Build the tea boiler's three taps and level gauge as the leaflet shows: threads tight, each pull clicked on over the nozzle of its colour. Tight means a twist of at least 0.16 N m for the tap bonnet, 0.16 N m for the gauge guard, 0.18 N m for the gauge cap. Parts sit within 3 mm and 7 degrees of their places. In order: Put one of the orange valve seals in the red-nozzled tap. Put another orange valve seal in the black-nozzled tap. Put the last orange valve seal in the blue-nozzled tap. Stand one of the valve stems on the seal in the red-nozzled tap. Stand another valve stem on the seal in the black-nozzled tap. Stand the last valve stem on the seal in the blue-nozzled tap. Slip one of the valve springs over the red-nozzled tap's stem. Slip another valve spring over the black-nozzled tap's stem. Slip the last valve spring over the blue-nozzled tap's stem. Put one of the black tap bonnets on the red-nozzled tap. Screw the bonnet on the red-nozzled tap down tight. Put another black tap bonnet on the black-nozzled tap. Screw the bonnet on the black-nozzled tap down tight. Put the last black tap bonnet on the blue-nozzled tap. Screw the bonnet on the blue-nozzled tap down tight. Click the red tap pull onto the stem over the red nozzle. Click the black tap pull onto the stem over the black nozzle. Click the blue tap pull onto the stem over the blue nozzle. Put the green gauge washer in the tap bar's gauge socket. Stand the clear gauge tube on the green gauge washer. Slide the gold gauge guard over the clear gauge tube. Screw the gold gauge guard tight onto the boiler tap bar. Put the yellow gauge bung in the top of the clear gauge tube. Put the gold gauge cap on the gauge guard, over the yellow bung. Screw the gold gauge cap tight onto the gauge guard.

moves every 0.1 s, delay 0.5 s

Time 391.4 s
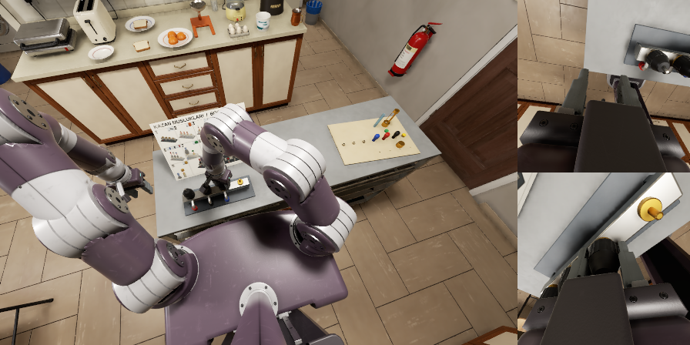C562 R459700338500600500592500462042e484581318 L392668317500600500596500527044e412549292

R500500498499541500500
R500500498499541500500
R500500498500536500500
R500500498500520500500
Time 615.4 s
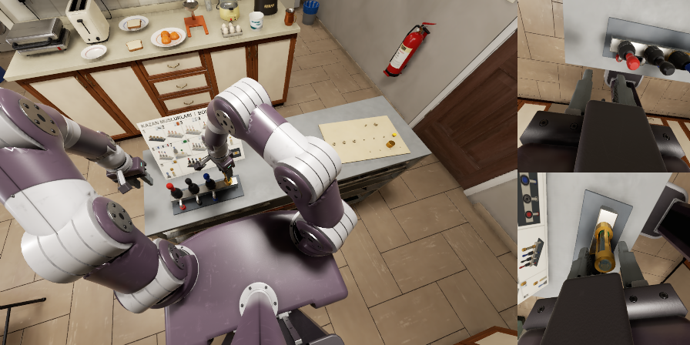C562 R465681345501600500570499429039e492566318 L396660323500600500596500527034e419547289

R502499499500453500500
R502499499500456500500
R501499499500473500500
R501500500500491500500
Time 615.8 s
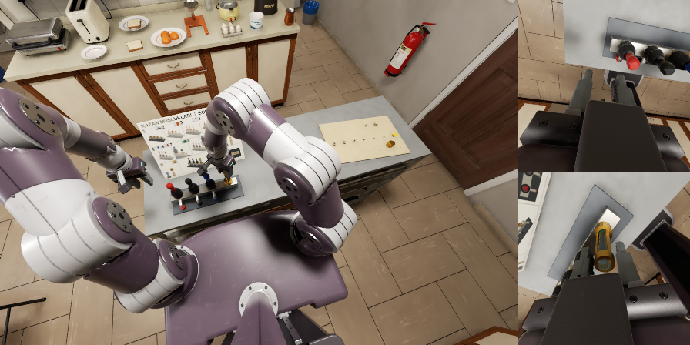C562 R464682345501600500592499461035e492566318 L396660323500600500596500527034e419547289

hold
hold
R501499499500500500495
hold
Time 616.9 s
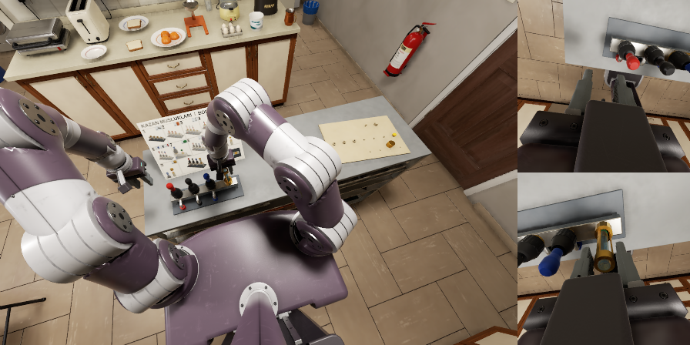C562 R464682345500600500596500529035e492566318 L396660323500600500596500527034e419547289

hold
R501499499500500500495
hold
hold
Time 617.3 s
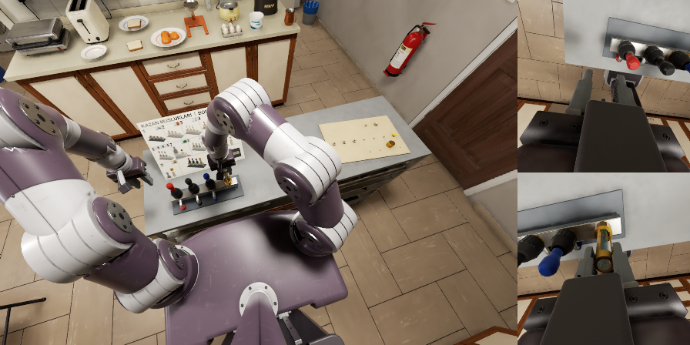C562 R465682345500600500596500529027e492566318 L396660323500600500596500527034e419547289

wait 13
R501499499500504500500
R501499499500510500500
R501499499500514500500
R501499499500513500504
R501499498500509500500
R501499499500507500500
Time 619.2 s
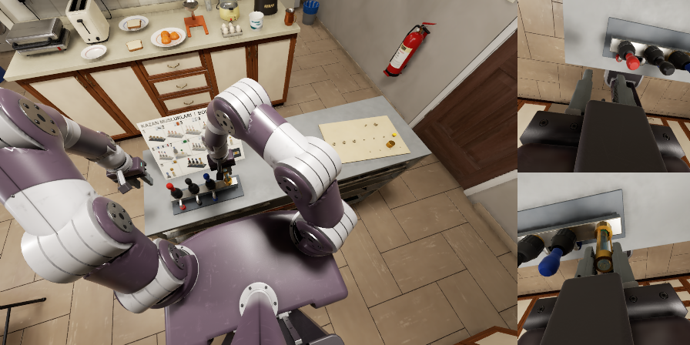C562 R464682345500600500596500528026e492566318 L396660323500600500596500527034e419547289

R501499500500506501500
R501499500500505501500
R501499500500505501500
R501499499500505501500
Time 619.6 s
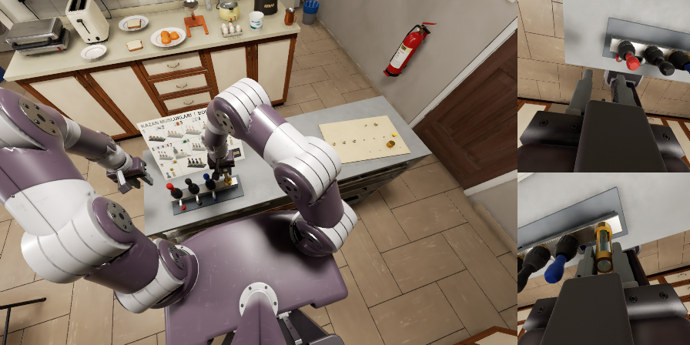C562 R465682345501600500599499511026e492566318 L396660323500600500596500527034e419547289

R501499500500506501500
R501499500500506501500
R501499499500506501500
R501499499500505501500
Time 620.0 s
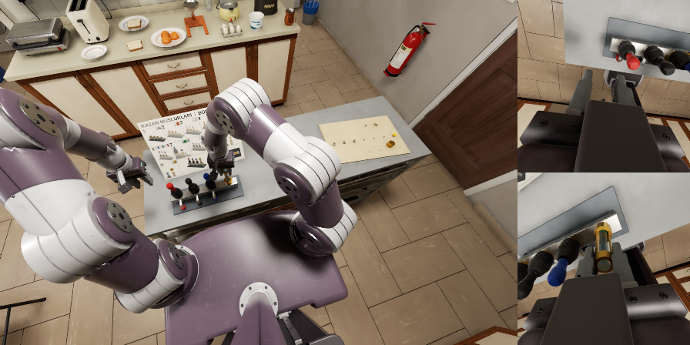C562 R465681345501600500600499503026e492566318 L396660323500600500596500527034e419547289

R501499499500499500500
hold
hold
hold
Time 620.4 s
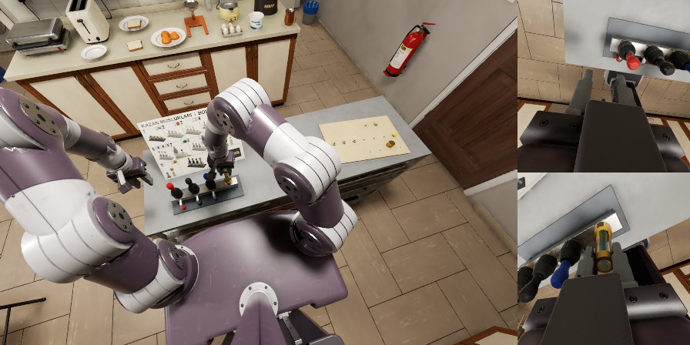C562 R465681345501600500600499495026e492566318 L396660323500600500596500527034e419547289

hold
R501499499500500500516
hold
hold
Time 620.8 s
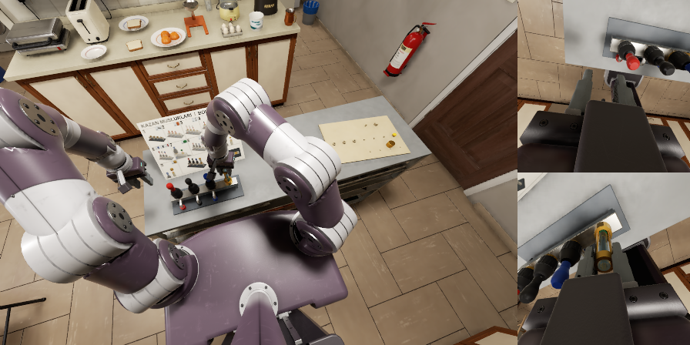C562 R465681345501600500600499495026e492566318 L396660323500600500596500527034e419547289

hold
hold
hold
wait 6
R501499499500499500500
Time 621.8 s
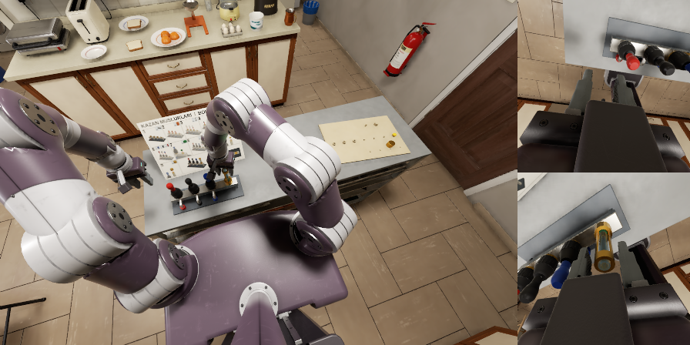C562 R465681345501600500600499495042e492566318 L396660323500600500596500527034e419547289

hold
R502499500500499500500
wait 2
R501500499
hold
R501499498
hold
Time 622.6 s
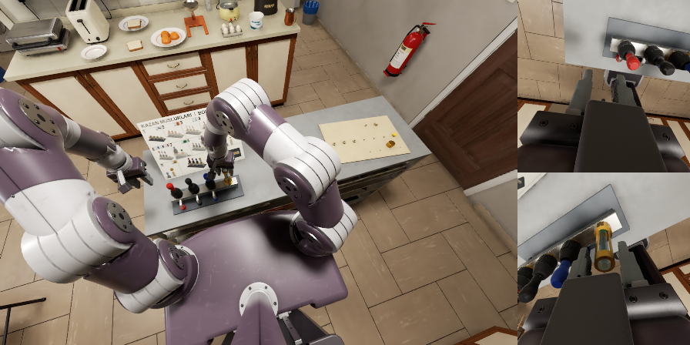C562 R465681345501600500600499496042e492566318 L396660323500600500596500527034e419547289

hold
hold
R501499500500500501495
hold
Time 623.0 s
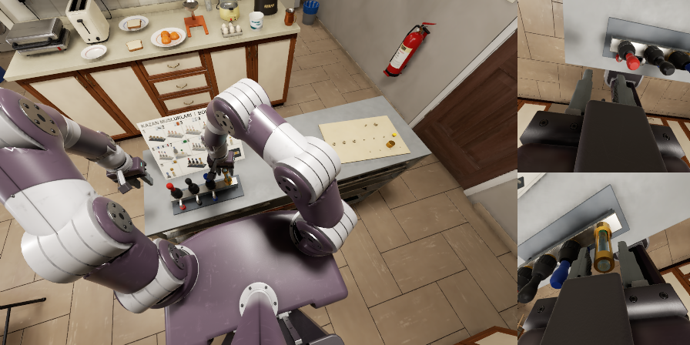C562 R465682345501600500600498496042e492566318 L396660323500600500596500527034e419547289

R501499499500500500495
hold
R501500499500500500495
hold
R502499500500500500495
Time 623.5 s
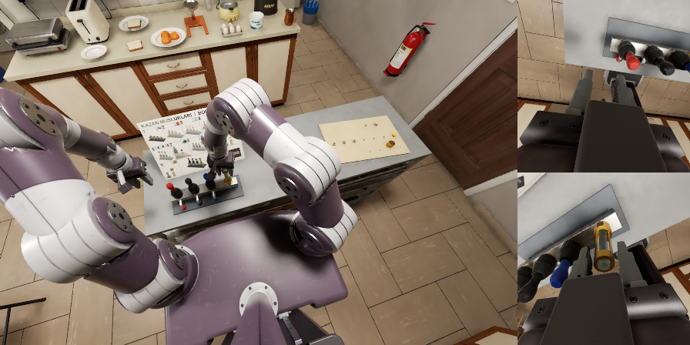C562 R465681345501600500600499496037e492566318 L396660323500600500596500527034e419547289

hold
R501499500501500500495
hold
R501499499500500501504
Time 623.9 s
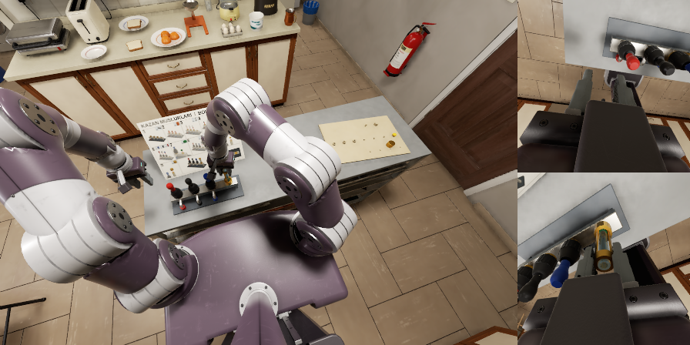C562 R465682345501600500600499496027e492566318 L396660323500600500596500527034e419547289

hold
hold
R501499499500500500500
hold
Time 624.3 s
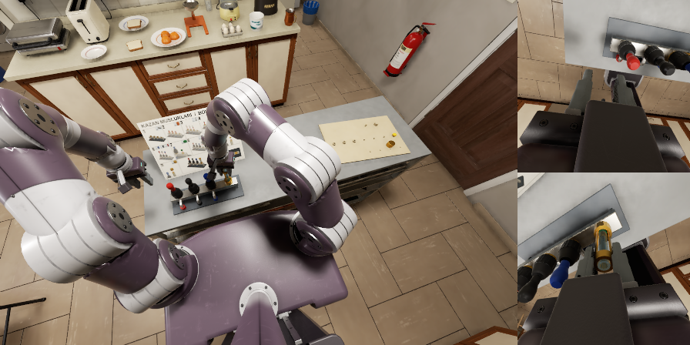C562 R465682345502600500600498496026e492566318 L396660323500600500596500527034e419547289

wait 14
R501499500500502500500
R501499499500507500500
R501499499500511500500
R501499499500500500500
hold
hold
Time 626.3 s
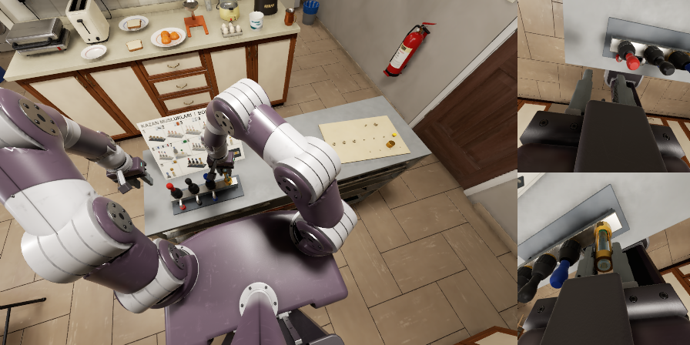C562 R465682345502600500600498496025e492566318 L396660323500600500596500527034e419547289

hold
hold
R501499500500499500516
hold
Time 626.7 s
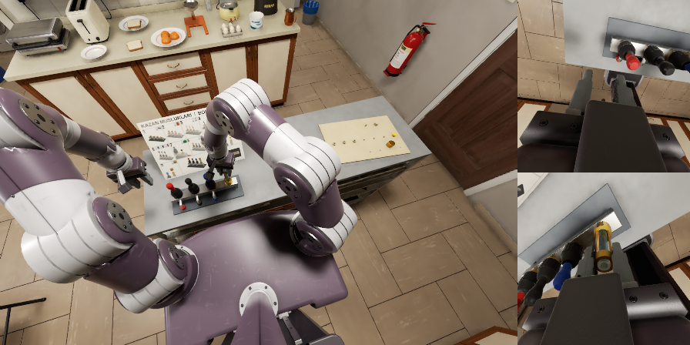C562 R465682345502600500600498490025e492566318 L396660323500600500596500527034e419547289

hold
hold
hold
hold
hold
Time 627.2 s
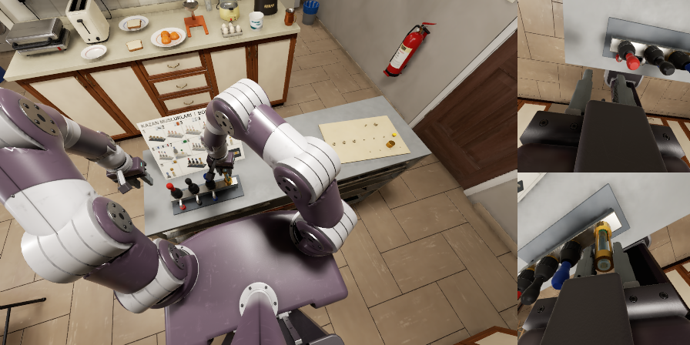C562 R465682345502600500600498492041e492566318 L396660323500600500596500527034e419547289

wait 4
R501490499500498501500
R502480499500496501500
R504472500501494501500
R506469501501492501500
R514476505500492501500
R524486509499493500503
R531495512499494500500
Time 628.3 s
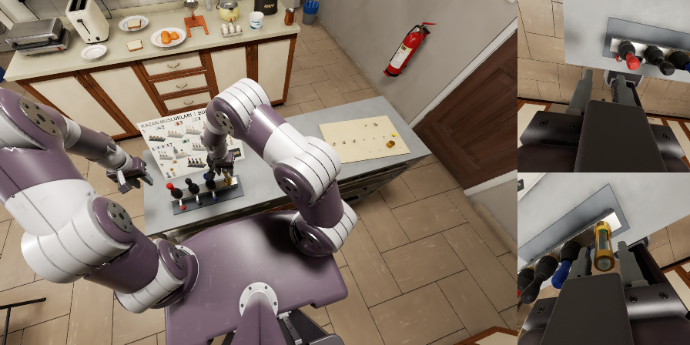C562 R465680345501600500600499494041e492565318 L396660323500600500596500527034e419547289

R535500514500494500495
R536502515500494500500
R536504515500494499500
R534510515501495499500
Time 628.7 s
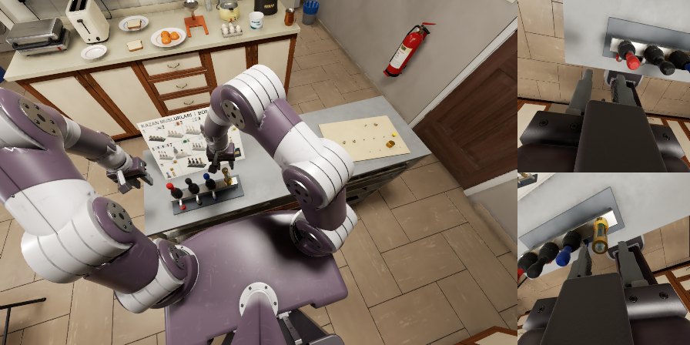C562 R467668346500600501600500505041e498557315 L396660323500600500596500527034e419547289

R531516514501497499500
R529519514500497499500
R529521515500497500497
R529522515501497500507
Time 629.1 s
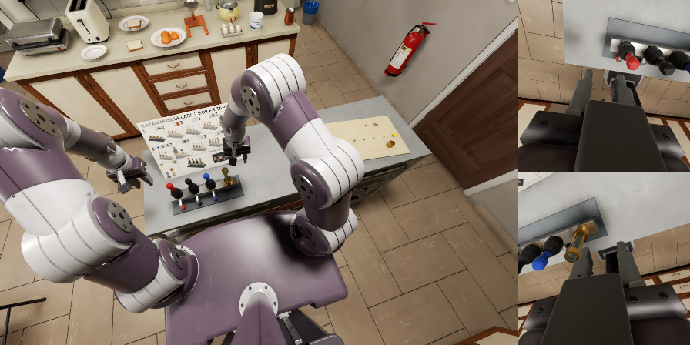C562 R481668352499600500599501514038e506555318 L396660323500600500596500527034e419547289

R529522514501497499500
R529522514501497499500
R529521514501497500500
R523516511501498500500
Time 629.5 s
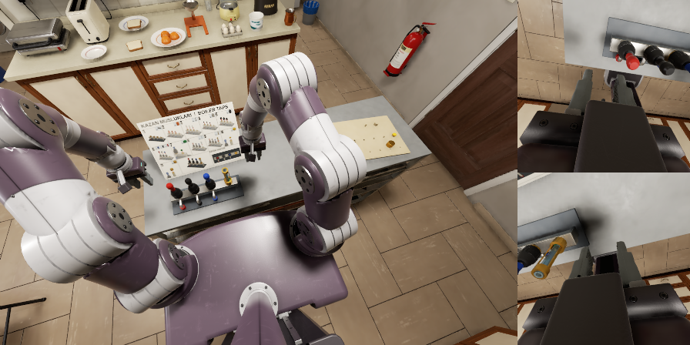C562 R495674359499600500598501520038e512558325 L396660323500600500596500527034e419547289

R516511508
R508505503501499499503
R502501500
hold
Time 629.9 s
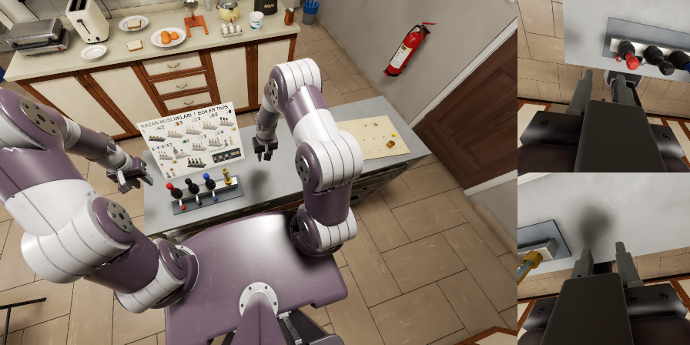C562 R507684365500600500597501525035e518565333 L395660323500600500596500527034e419547289

R500500499500500500496
hold
hold
hold
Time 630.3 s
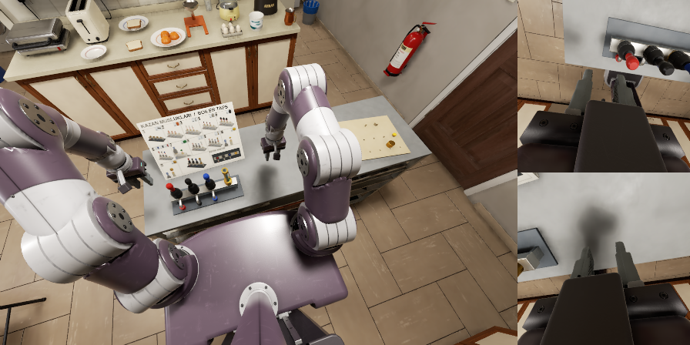C562 R514689369499600500596501527037e522570337 L395660323500600500596500527034e419547288

hold
hold
R500499499
hold
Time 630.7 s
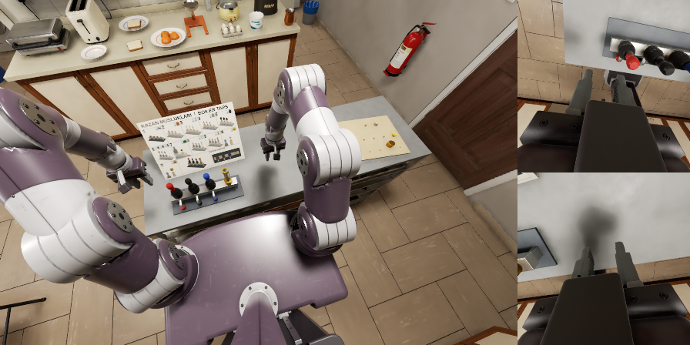C562 R514689369500600500596500528034e522570337 L395660323500600500596500527034e419547289

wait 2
B500497500
B500491500
B500485500
B501479500
B501473501
B501467501
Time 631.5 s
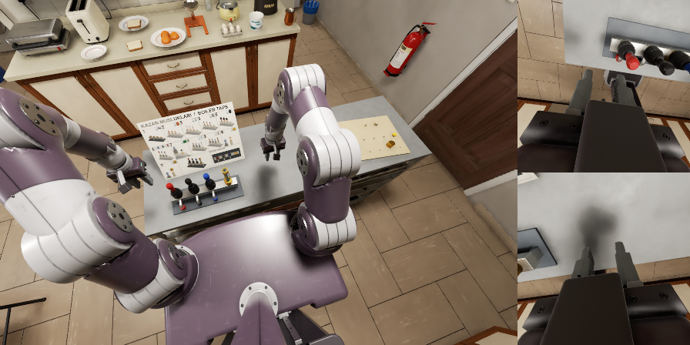C562 R514689369500600500596500528034e522570337 L396660323500600500596500527034e419547289

B501462500
B501457500
B502452501
B502447501
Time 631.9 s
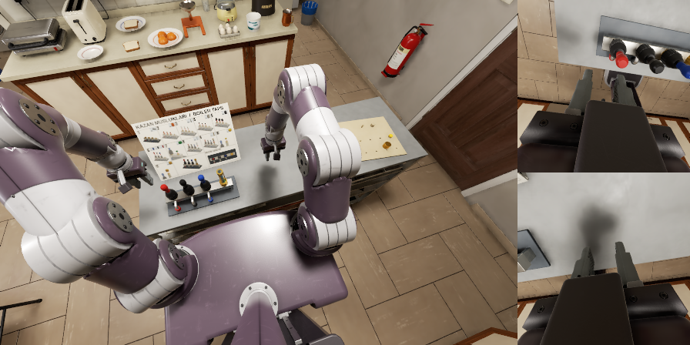C562 R515689369500600500596500528034e521570337 L396660323500600500596500527034e419547289

B502443501
B502440501
B502436501
B502433501
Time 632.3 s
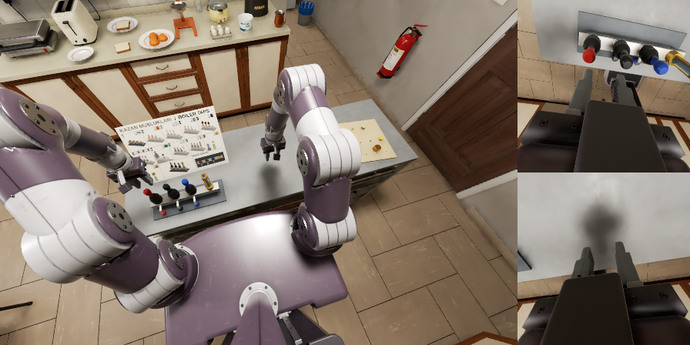C562 R515689369500600500596500528034e520570337 L396660323500600500596500527034e417547288

B502431501
B502429501
B502428501
B502428501
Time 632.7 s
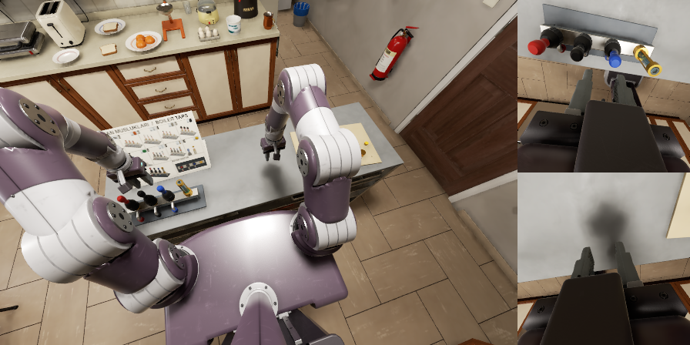C562 R514689369500600500596500528034e519570336 L396660323500600500596500527034e416547288

B502428501
B502427501
R500499499 B502428501
B502430501
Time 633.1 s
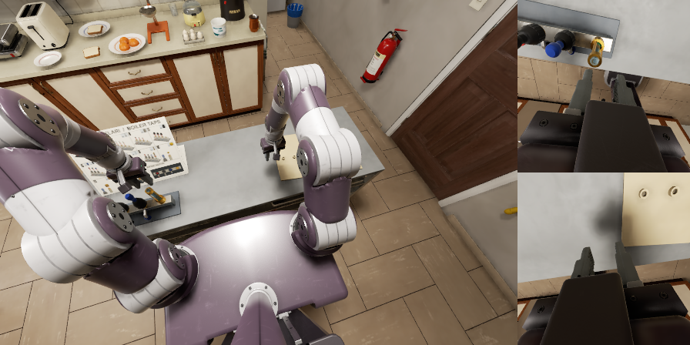C562 R514689369500600500596500528034e518570336 L396660323500600500596500527034e415547288

B502432501
B502434501
B502437501
B502441501
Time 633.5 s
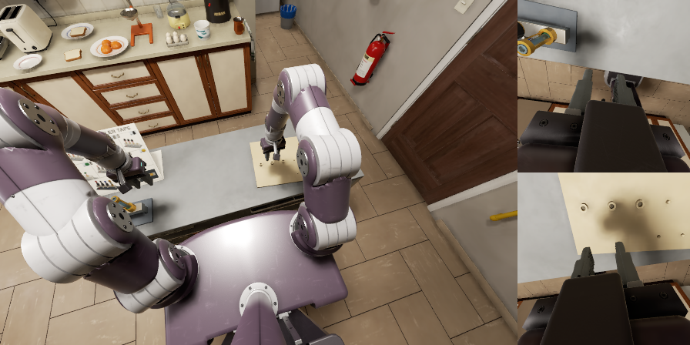C562 R514689369500600500596500528034e518570336 L396660323500600500596500527034e415547288

B502444501
B502449501
B501453501
B501458500
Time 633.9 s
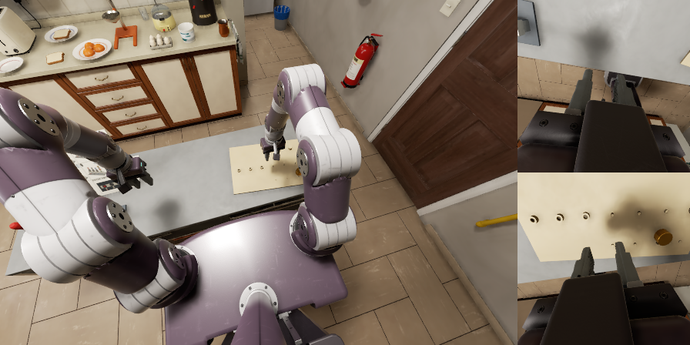C562 R514689369500600500596500528034e518570336 L395660323500600500596500527034e415547288

B501464500
B501470500
B501475501
B501481501
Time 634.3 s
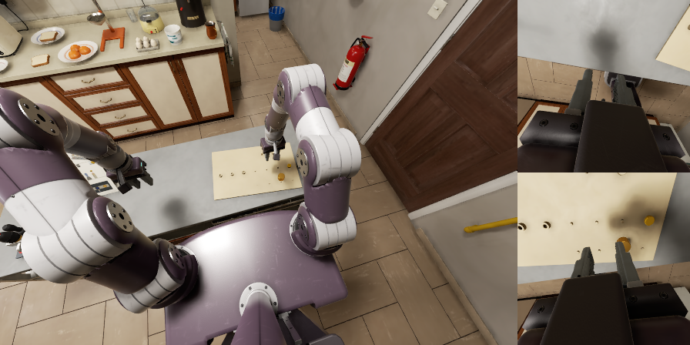C562 R514689369500600500596500528034e519570336 L395660323500600500596500527034e416547288

B500487500
B500493500
hold
hold
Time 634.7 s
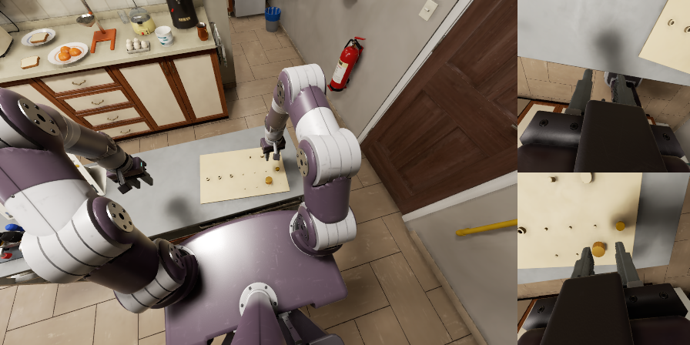C562 R514689369500600500596500528034e520570336 L395660323500600500596500527034e417547288

hold
hold
hold
hold
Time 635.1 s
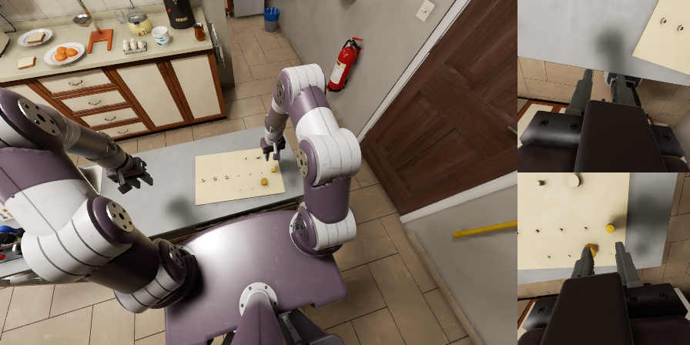C562 R514689369500600500596500528034e521570337 L395660323500600500596500527034e418547288

R502506499
R504514498
R506521497500501500500
R507527497
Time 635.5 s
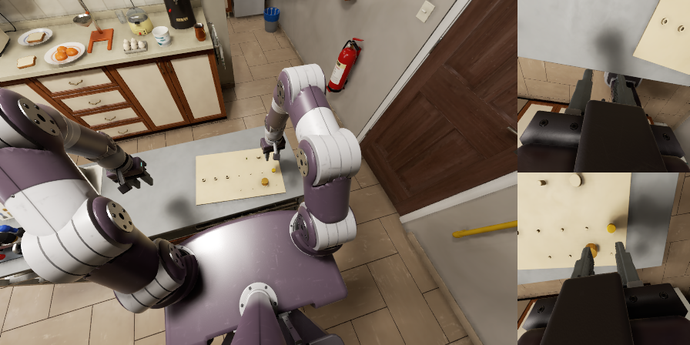C562 R514689369500600500596500528034e522570337 L396660323500600500596500527034e419547289

R508529497500501500500
R508528497
R506522497501501500500
R504514497501501500500
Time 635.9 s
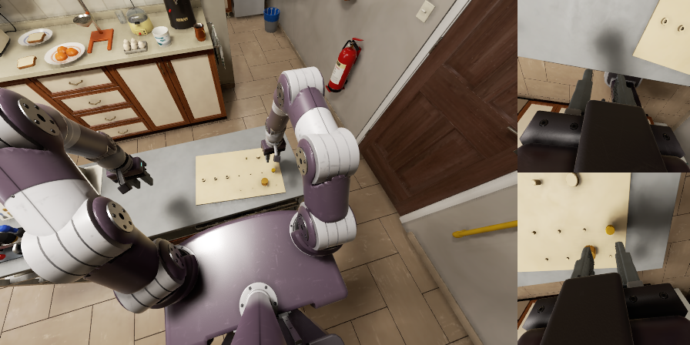C562 R515694369500600500596500528034e522573338 L396660323500600500596500527034e419547289

R503507497
R501501499
hold
hold
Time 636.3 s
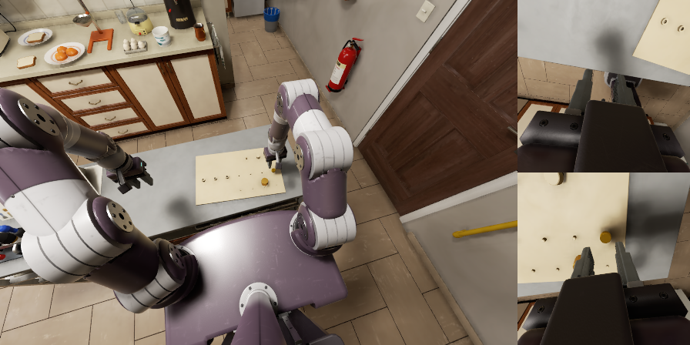C562 R518706368500600499596500526034e523583343 L395660323500600500596500527034e419547289

R500503500
R500506500500500500503
R500510500
R500513500500500500497
R500514500
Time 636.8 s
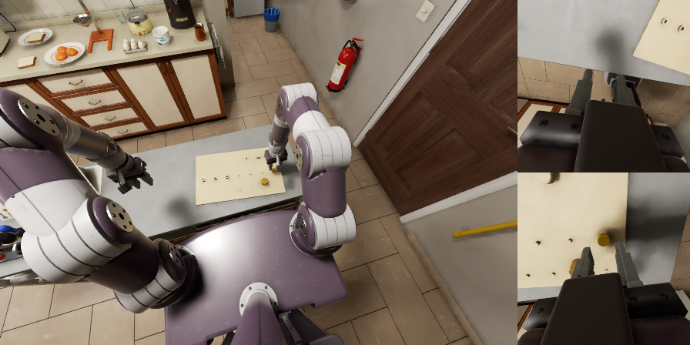C562 R519709367500600500597500526034e523586344 L395660323500600500596500527034e419547289

R500513500501500500497
R500510500501500500497
R500507499
R500503500
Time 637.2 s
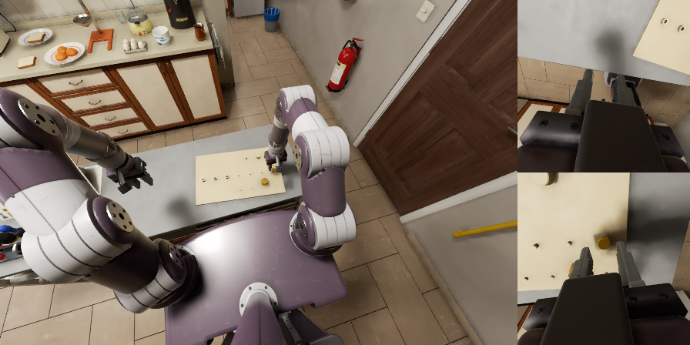C562 R519712368500600500597500526037e523589345 L395660323500600500596500527034e419547289

hold
hold
R501499499500500500497
hold
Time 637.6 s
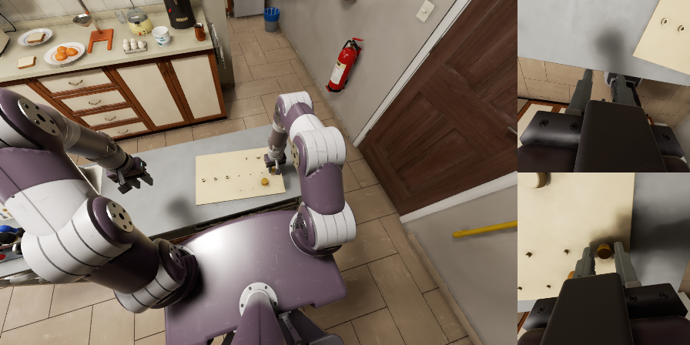C562 R518718368500600500597500526031e523594346 L395660323500600500596500527034e419547289

R501499500500500500497
hold
R500499499500500500497
hold
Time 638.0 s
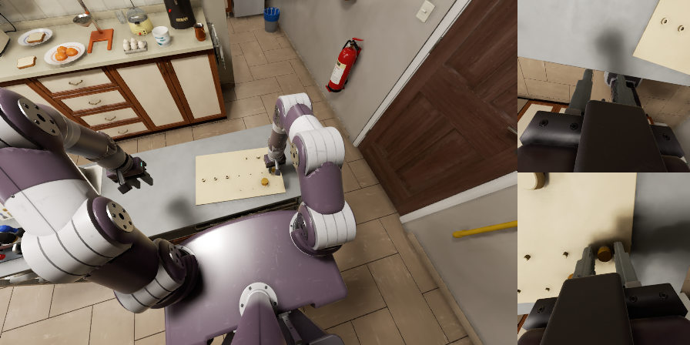C562 R518719368500600500597500526031e523595346 L395660323500600500596500527034e419547289

R500499499500500500497
hold
R501499499500500500497
hold
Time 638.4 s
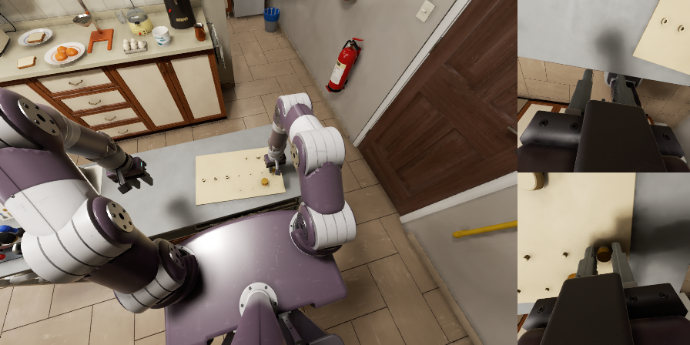C562 R519719368500600500597500526025e523595346 L395660323500600500596500527034e419547289

hold
hold
R500491499 L509502501500500500504
R500482499 L518505504
R503474500 L527507505
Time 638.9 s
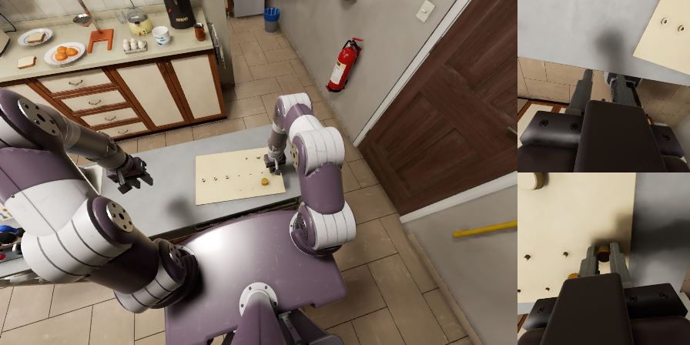C562 R518719368500600500597500526020e523595346 L395660323500600500596500527034e419547289

R507470500500500501500 L533509506
R514470501 L536511507
R521473501 L537512508
R525476501 L536511509501501500504
R527477501 L536511508
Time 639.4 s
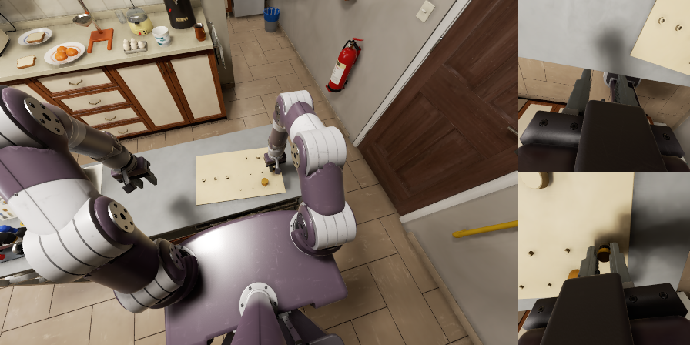C562 R518715368500600500597500526020e523592345 L399662324500600500596500527038e421547290

R527476501 L536510508
R527476501 L536510508
R526476501 L536510508500500499500
R526476501 L536510508
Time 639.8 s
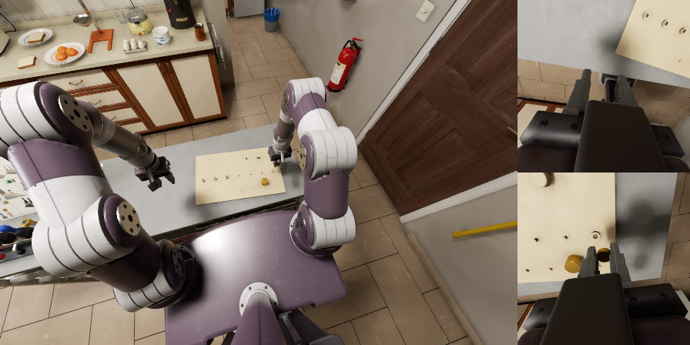C562 R524703369499600501597501526020e528580343 L414667328500600500596500527038e427549295

R527476501 L536511509
R527476500 L535512509501500499505
R526476500 L535511509
R526476500 L535511509
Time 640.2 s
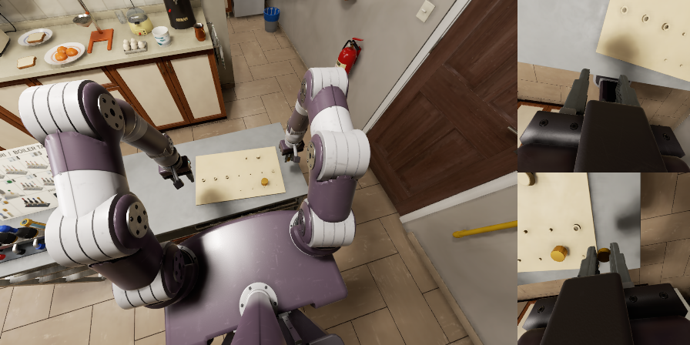C562 R535692370499600500597501526020e536572339 L429672331499600500596501527042e436552300

R526476501 L535511508500501499500
R525477501 L535511508
R520482501 L535511508
R514487500 L535511508
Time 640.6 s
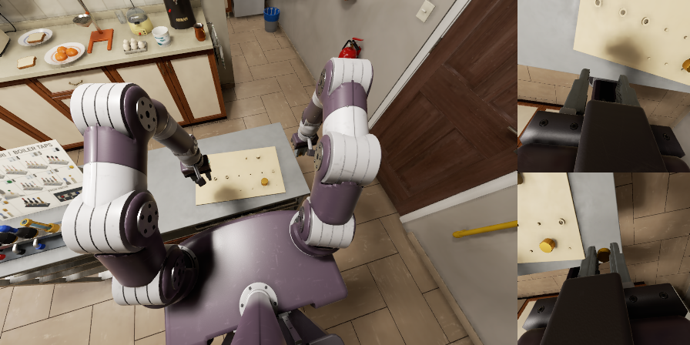C562 R547682370499600500597501526020e543564335 L445677335499600500596501527046e445556306

R507492500 L535510508
L535510508501500499505
L535510508
L535511508
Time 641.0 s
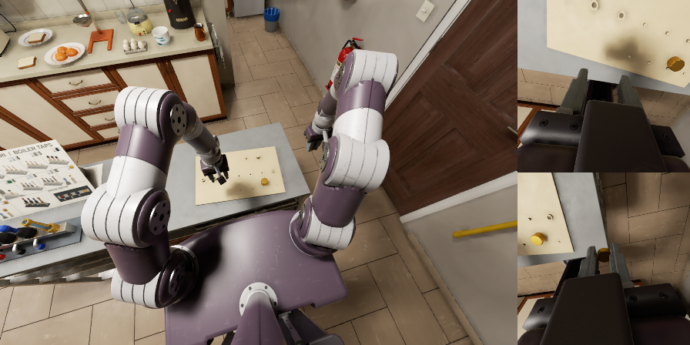C562 R558672371499600500597501526020e549559330 L460682339499600499597501526047e455562310

L534511508
L534512508
R499499498 L532516508
L529521507500501499503
